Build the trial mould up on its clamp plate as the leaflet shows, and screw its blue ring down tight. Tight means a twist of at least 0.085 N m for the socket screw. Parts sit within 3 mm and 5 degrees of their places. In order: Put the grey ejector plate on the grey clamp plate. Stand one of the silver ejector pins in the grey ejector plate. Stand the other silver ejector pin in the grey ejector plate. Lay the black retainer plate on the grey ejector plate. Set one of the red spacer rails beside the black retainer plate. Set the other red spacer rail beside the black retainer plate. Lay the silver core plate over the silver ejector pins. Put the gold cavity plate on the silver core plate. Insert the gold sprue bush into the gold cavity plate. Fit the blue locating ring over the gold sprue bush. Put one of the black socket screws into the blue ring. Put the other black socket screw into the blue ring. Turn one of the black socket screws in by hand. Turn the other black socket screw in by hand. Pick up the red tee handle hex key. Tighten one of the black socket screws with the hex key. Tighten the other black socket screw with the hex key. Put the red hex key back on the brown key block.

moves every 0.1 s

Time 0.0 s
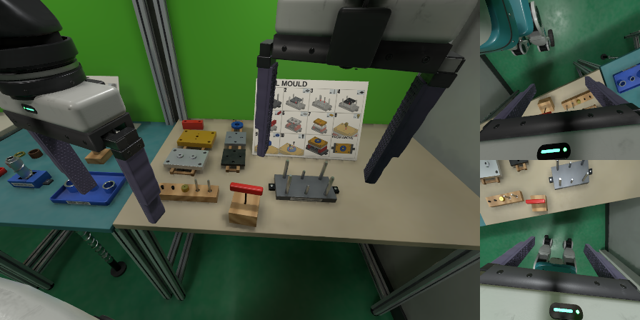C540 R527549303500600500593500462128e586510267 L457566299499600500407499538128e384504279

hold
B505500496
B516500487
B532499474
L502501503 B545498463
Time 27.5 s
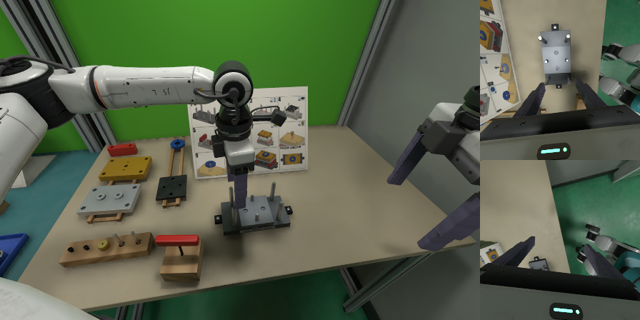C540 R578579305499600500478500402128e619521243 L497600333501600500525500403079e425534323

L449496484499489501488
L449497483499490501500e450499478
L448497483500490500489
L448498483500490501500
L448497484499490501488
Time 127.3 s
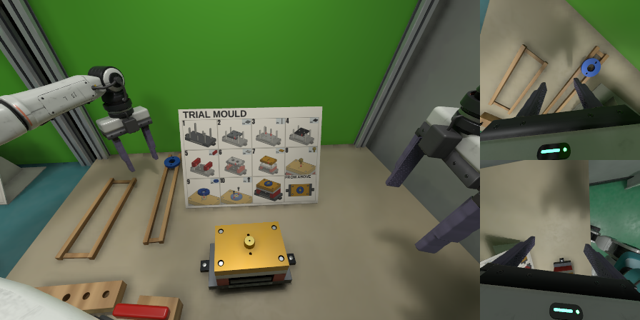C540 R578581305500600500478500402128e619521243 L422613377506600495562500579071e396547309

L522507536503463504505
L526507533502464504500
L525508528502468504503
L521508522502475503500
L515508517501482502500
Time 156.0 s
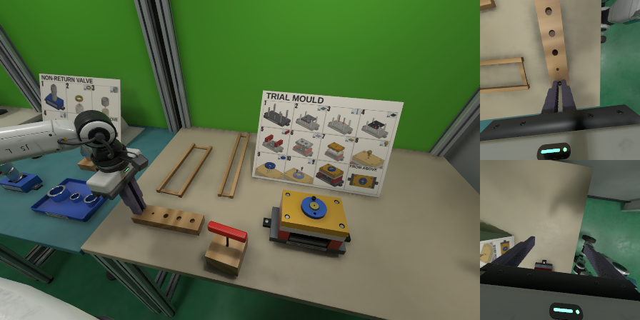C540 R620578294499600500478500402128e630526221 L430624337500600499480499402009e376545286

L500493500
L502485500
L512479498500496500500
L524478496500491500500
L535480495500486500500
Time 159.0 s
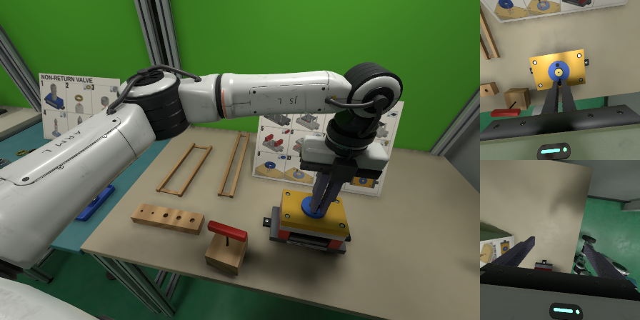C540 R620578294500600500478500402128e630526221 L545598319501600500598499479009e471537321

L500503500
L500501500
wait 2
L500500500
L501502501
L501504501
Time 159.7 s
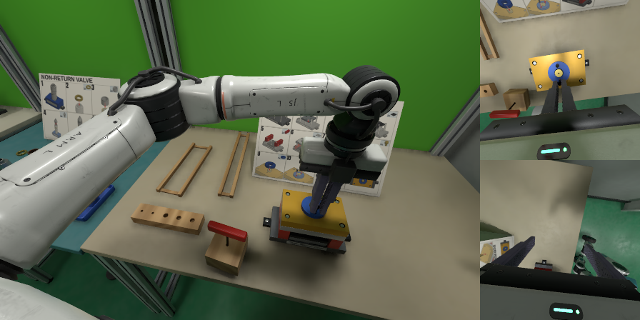C540 R620578294499600500478500402128e630526221 L545599320501600500598499479009e471537321

L501505500
L500505500
L500505500
L500505500
L500504500
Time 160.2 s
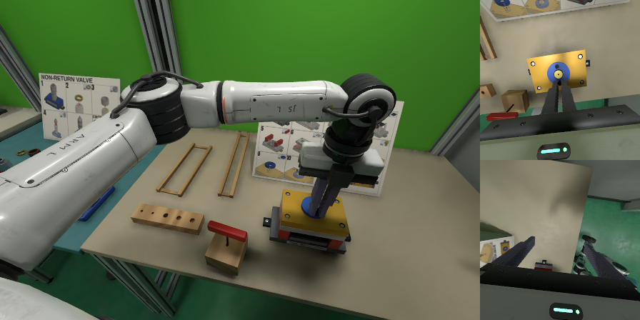C540 R620578294499600500478500402128e629526221 L546602320501600500598499479009e471538321

L500504500
L500504500
L500504501
L500504500
hold
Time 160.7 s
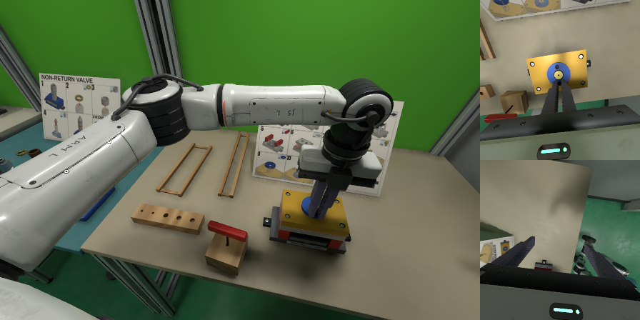C540 R620578294500600500478500402128e630526221 L546603320501600501598499479009e471539322

hold
L500500500
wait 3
L500500500500500500514
L500500500500500500509
hold
hold
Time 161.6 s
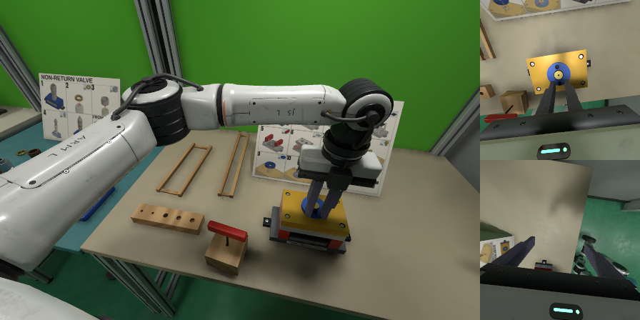C540 R620578294499600500478500402128e629526221 L546603320501600501598499479019e471539322

hold
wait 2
L500498501500499500500
L500496501500498500500
L500497502500493501500
L500499503500487501500
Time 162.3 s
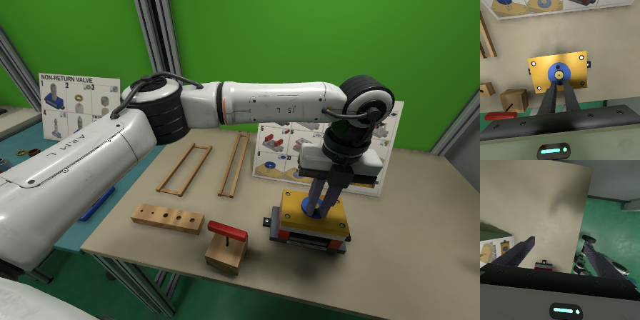C540 R620578294500600500478500402128e630526221 L546602320501600500599499484018e471539321

L500501503500475500500
L500501501500464500500
L500501500500458500500
L500500500500457500500
L500500500500456500500
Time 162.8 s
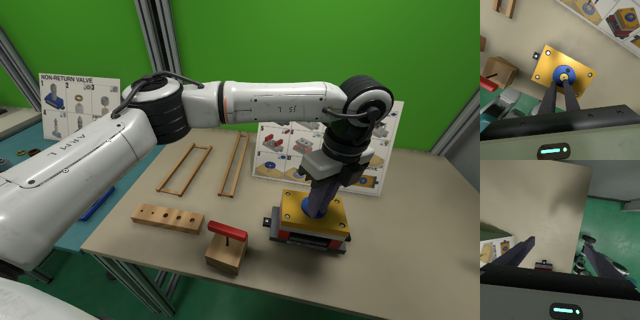C540 R620578294499600500478500402128e629526221 L545602320500600501588500547018e471538321

L500500500500457500482
L500500500500462500500
L500500500500470500500
L500500499500486500500
L500500500500504500500
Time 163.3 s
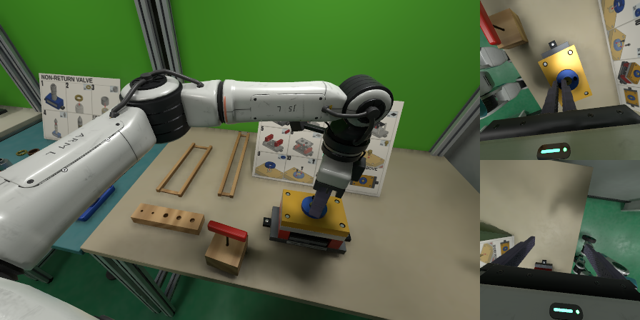C540 R620578294500600500478500402128e630526221 L546602320500600501546499589009e471538321

L500500500500527500500
L500500500500547500500
L500500499500557500500
L500500499500559500500
L499500499500559500500
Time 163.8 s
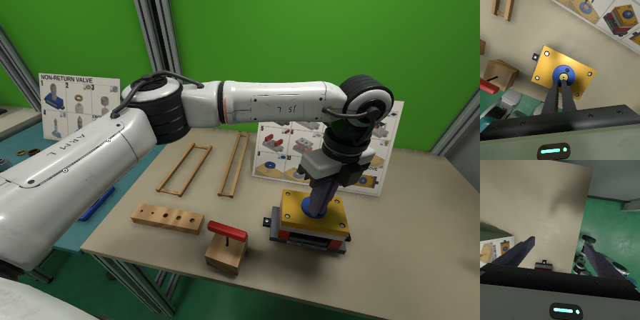C540 R620578294499600500478500402128e629526221 L546602321500600501597499526009e471538321

L499500499500559500500
L499500499500559500500
L499500499500559500500
L499500499500559501500
L499500500500559501500
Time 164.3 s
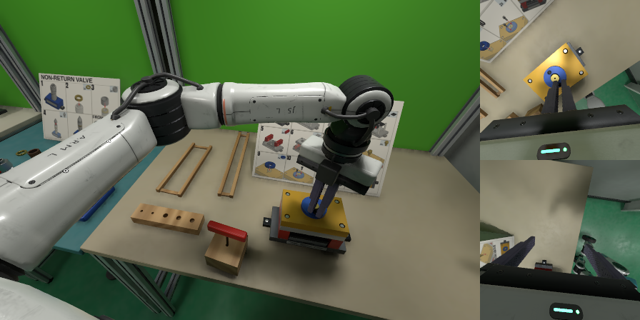C540 R620578294499600500478500402128e629526221 L546602321501600500566500425009e471539321

L499500500500559501500
L498500500500559500500
L499500500500559500500
L499500500500559501500
L499500501500558501500
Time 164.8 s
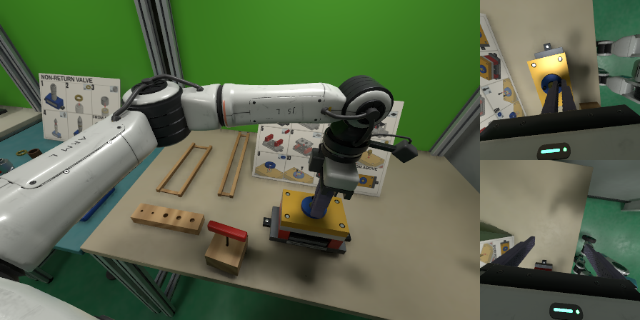C540 R620578294499600500478500402128e629526221 L547602321501600499461500408009e471540322

L499500501500558501500
L499500501500559500500
L499500501500559500500
L499500502500559500500
L499500502501559500500
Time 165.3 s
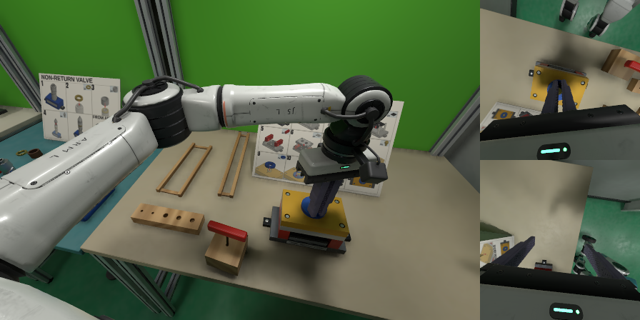C540 R620578294499600500478500402128e629526221 L547603320500600499400500494009e471540322

L500499502501558500500
L500499502501558500500
L500499502501559500500
L500499502501558500500
L501499502500548500500
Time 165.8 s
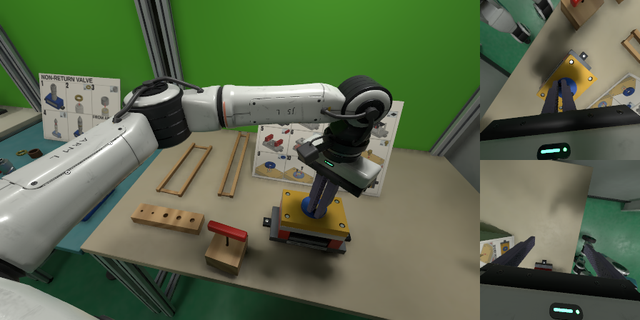C540 R620578294499600500478500402128e629526221 L546603320499600500449500586009e471541322

L501499501500534500500
L501499501501519499500
L501499501501507499500
hold
hold
L501499501500499500515
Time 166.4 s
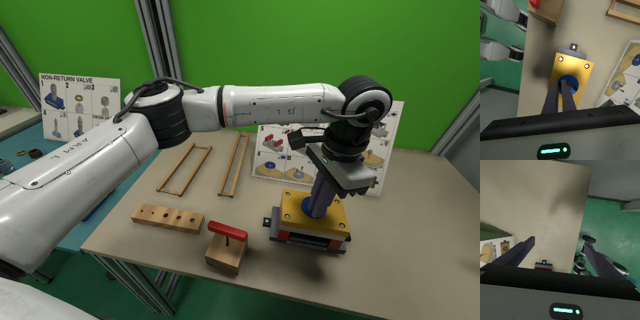C540 R620578294500600500478500402128e630526221 L546603320499600500480500598009e471541322

L501499501500496500509
L500500501501491500500
L500500500501484500500
L500500500500466500500
L500500499500450500500
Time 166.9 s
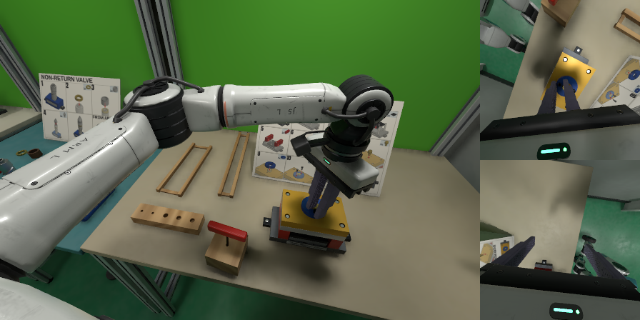C540 R620578294499600500478500402128e630526221 L546602320499600500453499588018e471540321

L500500499500443500500
L500500500500442500500
L500500500500441499500
L500500500500441499500
L500500500500442500500
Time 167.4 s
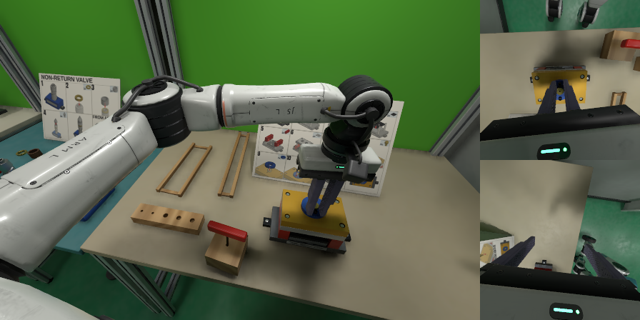C540 R620578294499600500478500402128e630526221 L547602320500600500400500499018e471540322

L500500500500442500500
L500500500500441500500
L500500500500441500500
L500500500500441500500
L500500500500442500500
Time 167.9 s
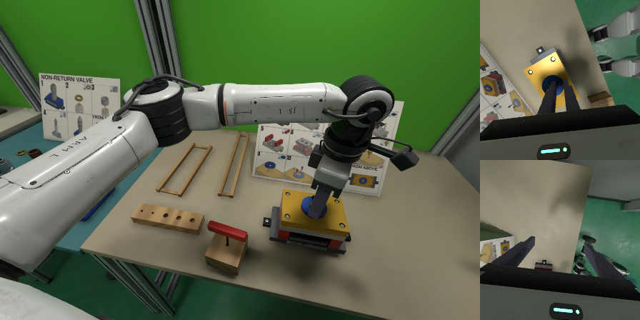C540 R620578294499600500478500402128e630526221 L547602321500600500457500410018e471540321

L500500500500442499500
L500500500500441499500
L500500500500441500500
L500500500500442500500
L500500500500442500500
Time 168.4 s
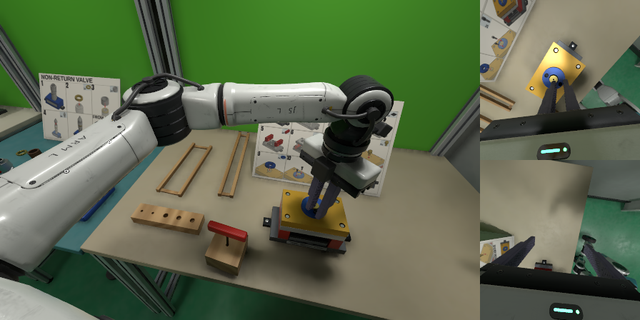C540 R620578294499600500478500402128e629526221 L546602321501600500561500421018e471539321

L500499500500441500500
L500499500500441500500
L500500500500441500500
L500500500500442500500
L500500500500442500500
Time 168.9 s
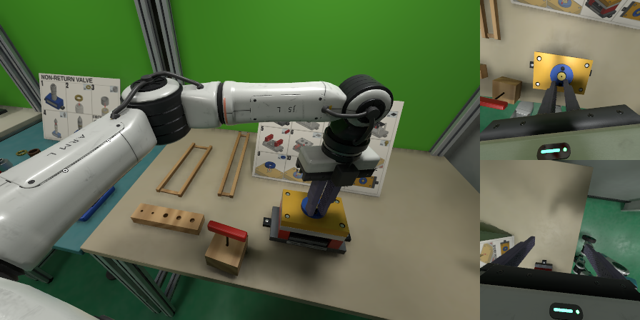C540 R620578294499600500478500402128e629526221 L545602321501600501598499519018e471538321

L500500500500441500500
L500500500500443500482
L500500499500455500500
L500501499500470500500
L500500500500489500500
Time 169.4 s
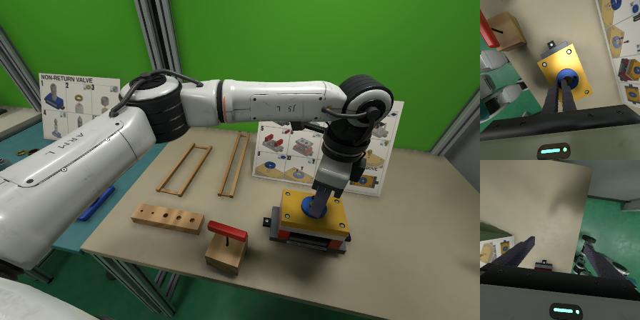C540 R620578294499600500478500402128e629526221 L546602320500600501547499588008e471538321

L500500500499508500500
L500500500500532500500
L500500500500550500500
L500500500500557500500
L499500500500558500500
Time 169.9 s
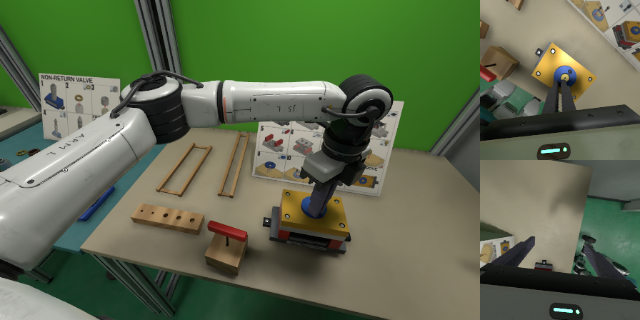C540 R620578294499600500478500402128e629526221 L545602320500600501590499544008e471538321

L500500500500559500500
L500500500500559500500
L500500500500559500500
L500500500500559500500
L499500500500559500500
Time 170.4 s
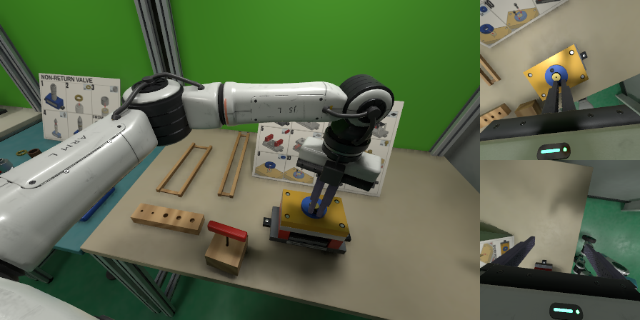C540 R620578294499600500478500402128e629526221 L546602321501600500579499439008e471539321

L499500501500559500500
L499500500500559500500
L499500500500558500500
L499500500500558500500
L499500500500559500500
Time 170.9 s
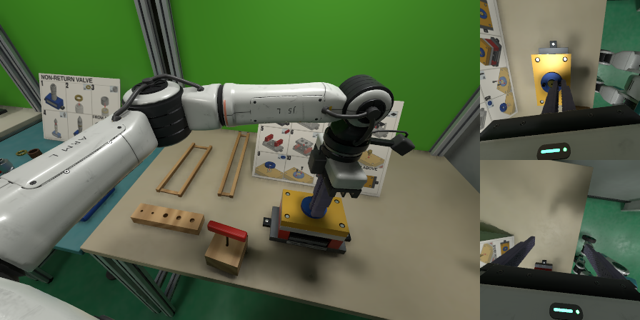C540 R620578294499600500478500402128e629526221 L547602321501600499481499402008e471540321

L499500500500559500500
L499500500500559500500
L499500500500559500500
L499500501500559500500
L499500501501559500500
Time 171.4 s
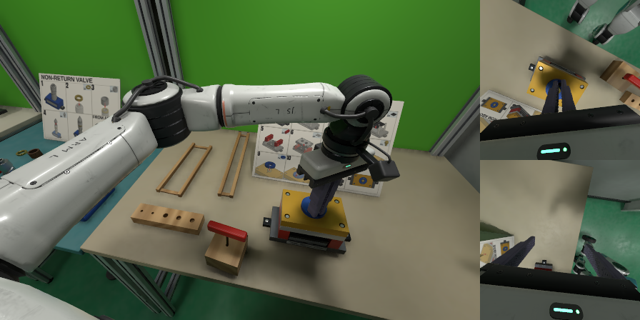C540 R620578294499600500478500402128e629526221 L547602320500600499403500474008e471540322

L500500501501558500500
L500500501501558501500
L500500500500559501500
L500500500500559500500
L499500501500556500500
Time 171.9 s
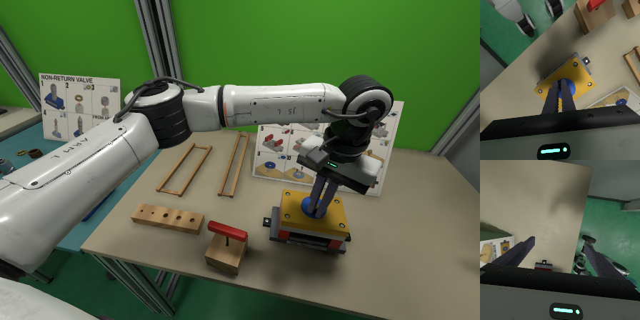C540 R620578294499600500478500402128e629526221 L546602320499600500434500575008e471541322

L500500501500545500500
L500500500500532500500
L500500500500517500500
hold
hold
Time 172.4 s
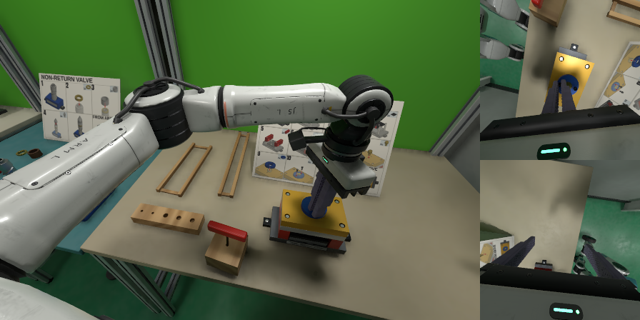C540 R620578294499600500478500402128e629526221 L546602320499600500478500598008e471541321

L500500500500499500515
L500500500500497500510
L500500500500491500500
L500500500500483500500
L500499500500467500500
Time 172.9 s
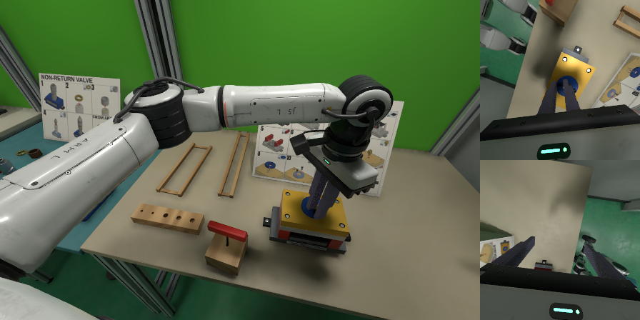C540 R620578294499600500478500402128e629526221 L546602320499600500459500591018e471541321

L500499500500451500500
L500500500500443500500
L500500500500442500500
L500500500500442500500
L500500500500441500500
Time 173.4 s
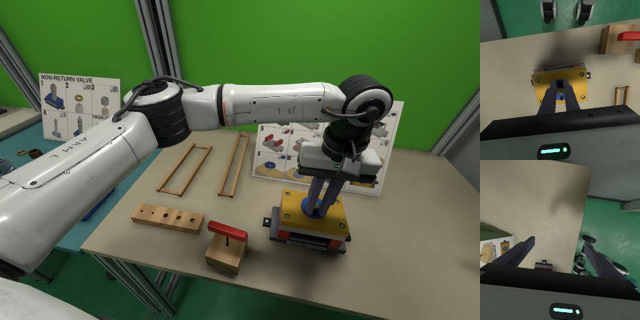C540 R620578294499600500478500402128e629526221 L547602320499600499400499508018e471540322

L500501500500441500500
L501501500500442500500
L501500500500442500500
L500499500500441500500
L499500500500441500500
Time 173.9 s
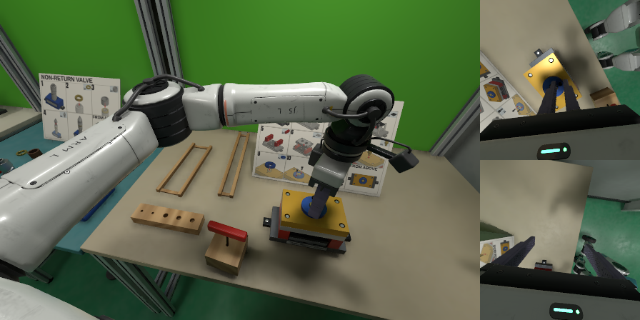C540 R620578294499600500478500402128e629526221 L547602321500600499448499414018e471540321

L499500500500442500500
L500500500500442500500
L500500500500442500500
L500500500500442500500
L500500500500441500500
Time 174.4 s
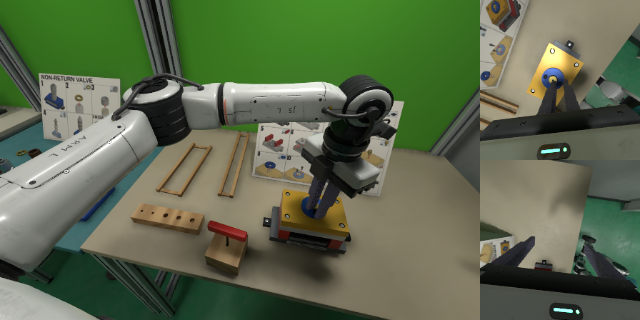C540 R620578294499600500478500402128e629526221 L546602321501600499553499415018e471539321

L500500500500441500500
L500500500501442500500
L500500500501442500500
L500500500500441500500
L500500500500441500500
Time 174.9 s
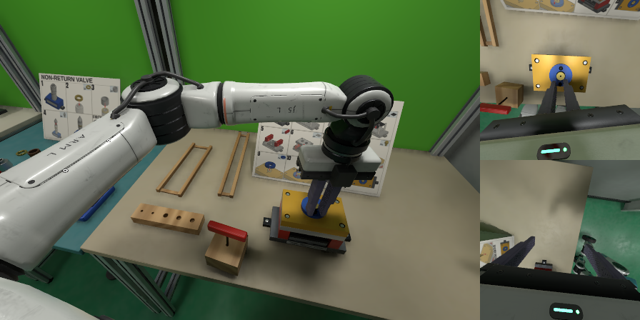C540 R620578294499600500478500402128e629526221 L545602321501600501600499509018e471539321

L500500501500442500500
L500500500500442500500
L500500500500444500482
L500500500500455500500
L500500500499469500500
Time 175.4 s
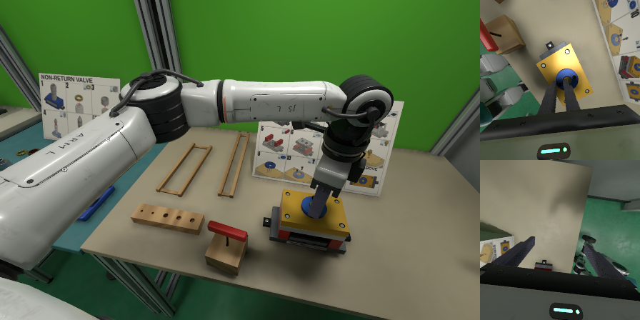C540 R620578294499600500478500402128e629526221 L546602320500600501550499587018e471538321

L500500499499489500500
L500500499500509500500
L500500500500532500500
L500500500500550500500
L500500500500557500500
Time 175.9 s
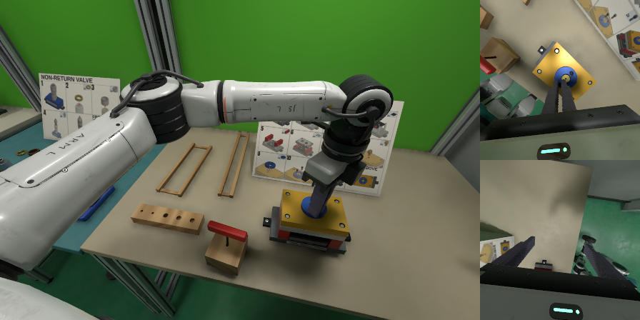C540 R620578294499600500478500402128e629526221 L545602320500600501584500554008e471538321

L500500500500558500500
L500500500500559500500
L500500500500559500500
L499500500500559500500
L499500500500559500500
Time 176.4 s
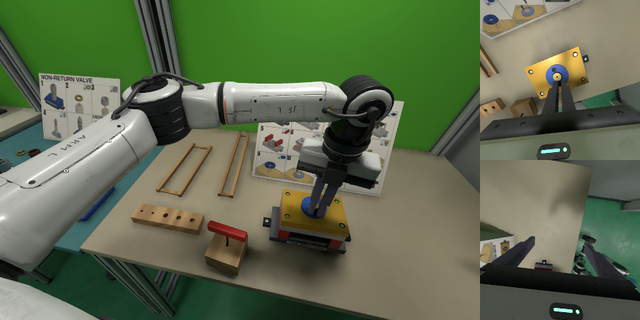C540 R620578294499600500478500402128e629526221 L546602321501600500586499449008e471539321

L499500500500559500500
L499500500500559500500
L499499500500559500500
L499499500500559500500
L499499500500559501500
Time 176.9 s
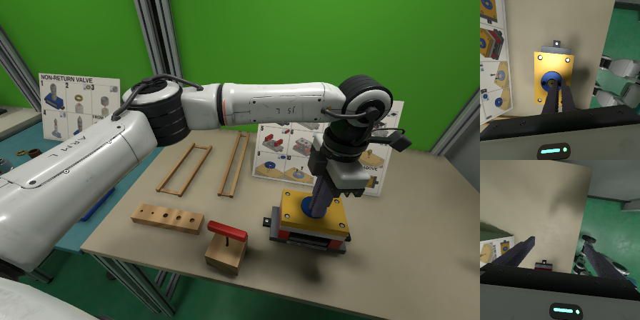C540 R620578294499600500478500402128e629526221 L547602321501600499492499400008e471540322

L499499500500559501500
L499500500500559500500
L499500501500558500500
L499500501500558500500
L499500501500559500500
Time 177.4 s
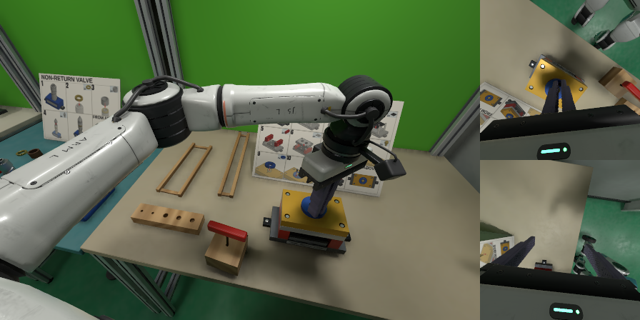C540 R620578294499600500478500402128e629526221 L547602320500600499407500463008e471540322

L499500501501559500500
L499500501501559500500
L500500501500559500500
L500500501500559501500
L500500501501559500500
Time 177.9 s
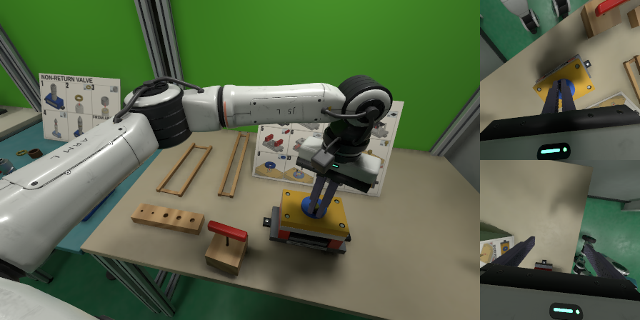C540 R620578294499600500478500402128e630526221 L547603320499600499426500567008e471541322

L500500501501556500500
L500500501500545500500
L500500501500531500500
L500500501500516500500
L500500500501506500500
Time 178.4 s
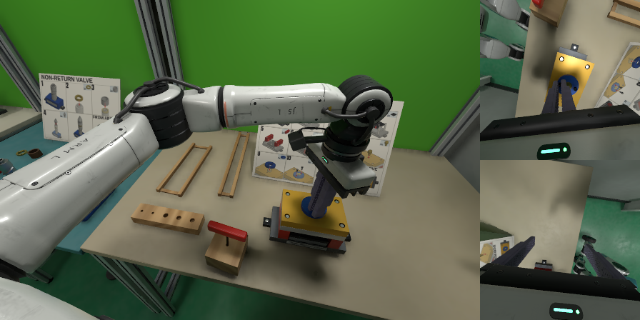C540 R620578294499600500478500402128e630526221 L546603320499600500478500598008e471541322

hold
hold
L500500500500499500514
L500500500500499500510
hold
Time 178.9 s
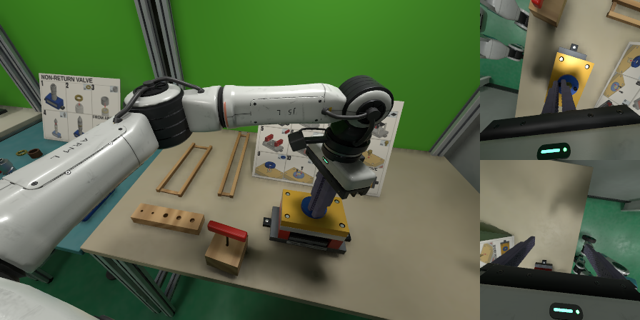C540 R620578294499600500478500402128e629526221 L546603320499600501478499598018e471541321

hold
hold
L500498500500499500500
L500496500500497500500
L500494501500492500500
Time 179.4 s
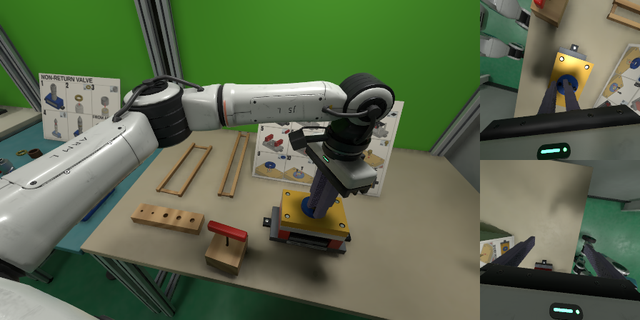C540 R620578294499600500478500402128e629526221 L546601320499600501474499597018e471540321

L501494503500484500500
L502496507500467500500
L502498512500451500500
L503499515500443500500
L503500516500442499500
